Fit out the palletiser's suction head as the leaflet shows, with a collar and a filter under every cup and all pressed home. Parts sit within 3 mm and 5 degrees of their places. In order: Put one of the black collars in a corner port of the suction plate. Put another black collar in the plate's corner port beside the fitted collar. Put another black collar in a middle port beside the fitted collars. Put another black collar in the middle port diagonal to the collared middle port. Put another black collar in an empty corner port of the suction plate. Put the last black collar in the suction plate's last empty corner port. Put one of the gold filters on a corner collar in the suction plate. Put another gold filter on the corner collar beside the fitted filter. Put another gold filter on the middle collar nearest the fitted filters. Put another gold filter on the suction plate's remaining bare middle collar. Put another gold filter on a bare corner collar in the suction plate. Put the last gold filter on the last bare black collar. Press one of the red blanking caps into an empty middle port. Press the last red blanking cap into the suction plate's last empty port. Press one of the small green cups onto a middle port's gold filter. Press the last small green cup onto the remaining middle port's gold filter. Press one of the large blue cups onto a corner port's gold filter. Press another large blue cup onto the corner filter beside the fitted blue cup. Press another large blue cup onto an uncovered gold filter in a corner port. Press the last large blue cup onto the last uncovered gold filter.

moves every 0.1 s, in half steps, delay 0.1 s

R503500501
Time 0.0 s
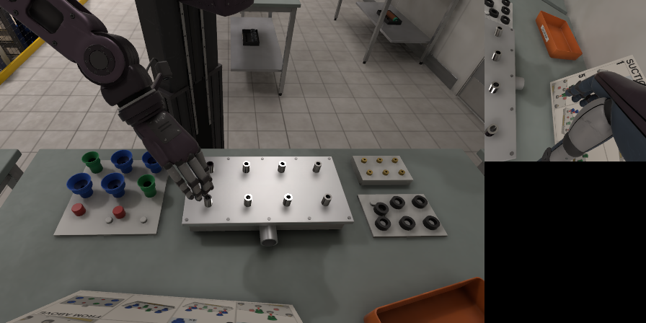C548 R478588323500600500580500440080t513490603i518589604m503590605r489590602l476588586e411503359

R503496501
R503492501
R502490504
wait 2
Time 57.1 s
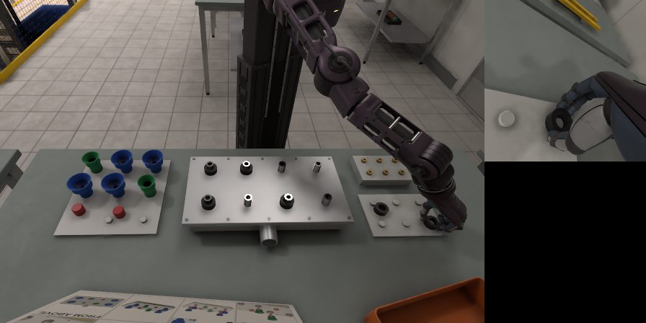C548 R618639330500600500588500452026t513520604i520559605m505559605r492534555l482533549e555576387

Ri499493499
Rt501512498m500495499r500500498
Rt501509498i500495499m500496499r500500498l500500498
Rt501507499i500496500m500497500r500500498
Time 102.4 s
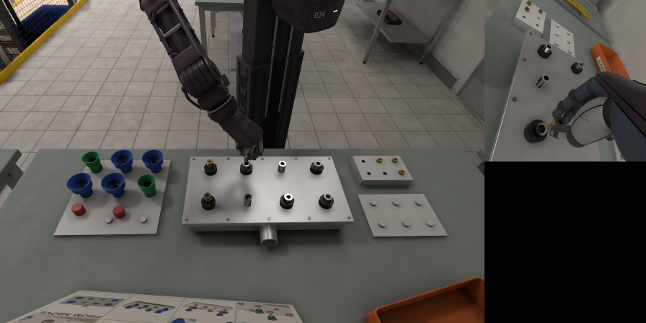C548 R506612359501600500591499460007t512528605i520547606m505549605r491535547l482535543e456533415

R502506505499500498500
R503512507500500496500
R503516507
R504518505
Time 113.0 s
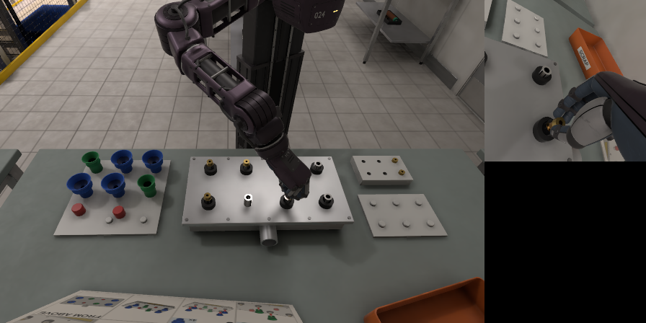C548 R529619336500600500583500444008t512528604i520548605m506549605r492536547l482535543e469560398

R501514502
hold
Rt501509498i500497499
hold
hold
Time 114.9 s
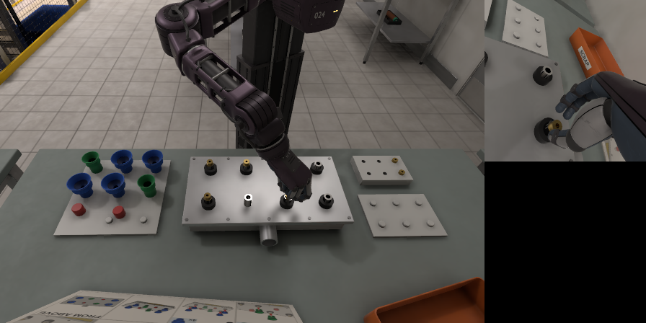C548 R531616336500600500583500444021t512522605i520556605m506556605r492534554l482533548e469559398

R589488533
R604496537l501500501
R611506538
R612510540
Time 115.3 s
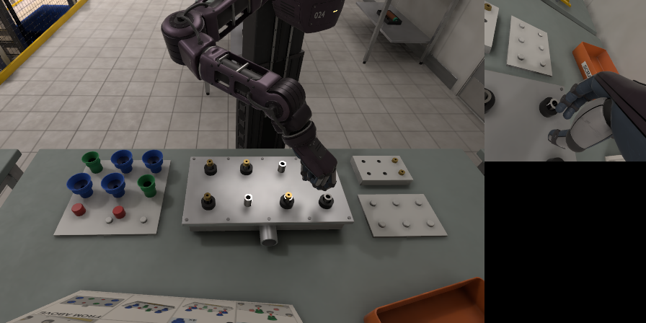C548 R548614342500600500583500444021t512522605i520556605m506556605r492534555l482533549e476566393

R610516541
R608518542
R608520542
R607522540
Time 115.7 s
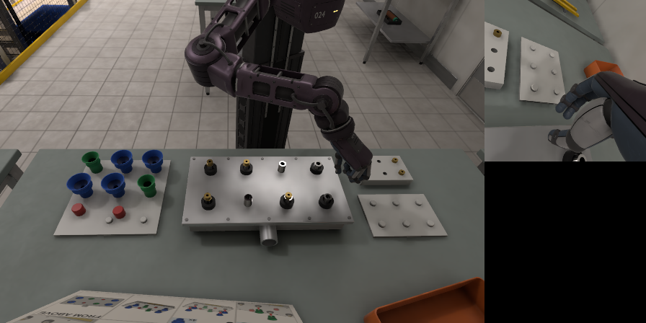C548 R569617350500600500583500444021t512522605i520556605m506556605r492534555l482533550e490576389

R607524540499498498500
R607524540
R607526540
R606528540
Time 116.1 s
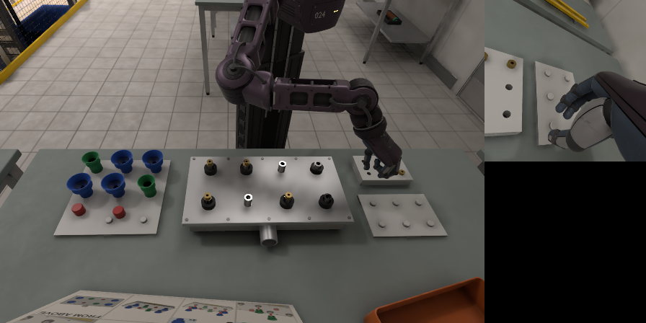C548 R590622357501600500583500445021t512522605i520556605m506556605r492534555l482533550e507585387

R600530538e589528504
R592528535e584522506
R574522528
R552516523
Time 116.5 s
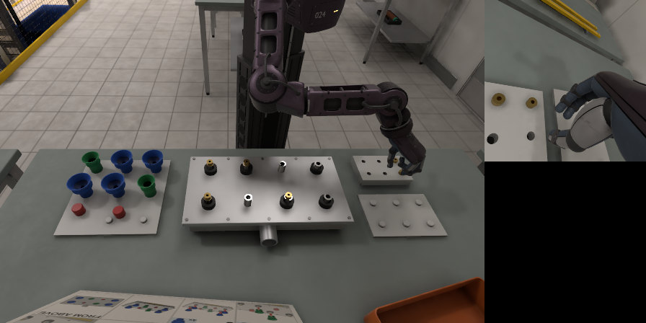C548 R608628364500600500583500445021t512522605i520556605m506556605r492534555l482533550e524589388

R527508512
hold
hold
hold
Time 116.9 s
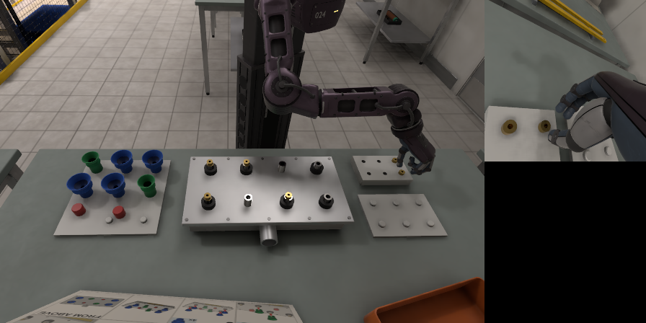C548 R613630365501600500583499445021t512522605i520556605m506556605r492534555l482533550e527590388

R501512506
R502524510
R503530512
R503528507
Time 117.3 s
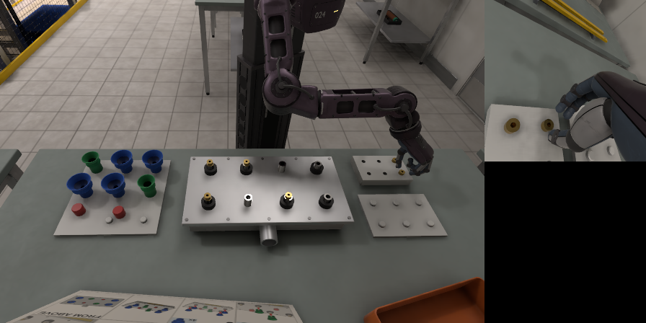C548 R613633366501600500583499445021t512522605i520556605m506556605r492534555l482533550e527592390

R502518505
hold
Rt501500500
Rt501506500i500495500m500495500
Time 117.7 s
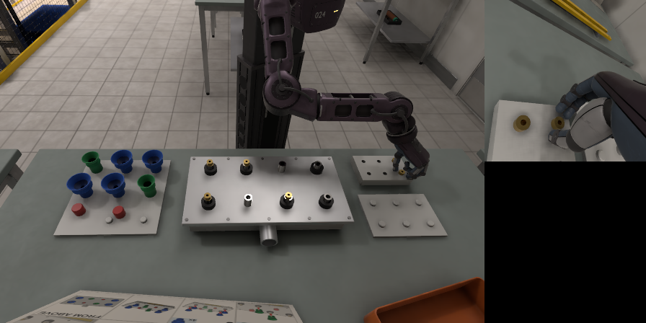C548 R614635367501600500583499445021t512523605i520556605m506556605r492534555l482533550e527593390

hold
Rt501506500i500495500m500494500
Rt500506500i500495500m500494500
Rt500506500i500495500m500494500
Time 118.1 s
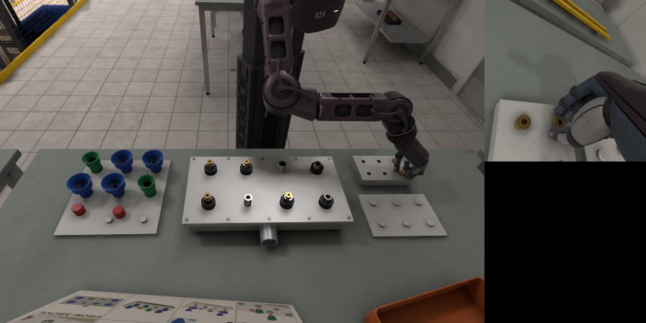C548 R614635367501600500583499445011t512527605i520550605m506550606r492534555l482533550e527593390

Rt500502499i500494500m500499499
Rt501506498i500498499m499497498
Rt501511496i499497498m499495497r500500499l500500499
Rt501514496i499497498m499494498r500500497l500500498
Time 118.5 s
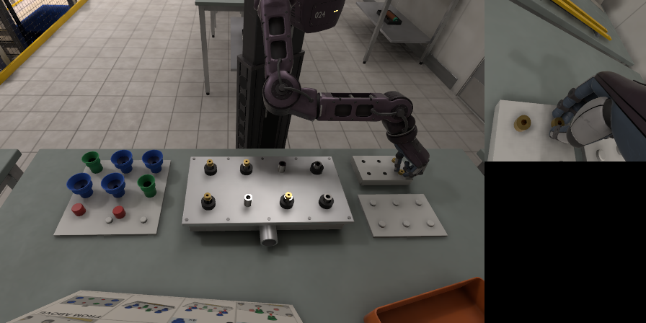C548 R614635367501600500583499445008t512527605i520548605m505549605r492534555l482533549e527593390

Rm500494498
Rt501512497l501500498
Rt501511497i499496499r500500498l501500498
Rr500500498
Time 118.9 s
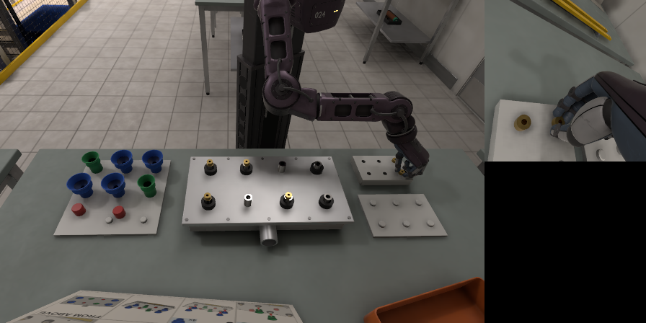C548 R614635367501600500583499445007t513529605i520549605m505549606r492534552l483533547e527593391

hold
R501494502i499495498r500500498l500500498
R503482501
R502470499
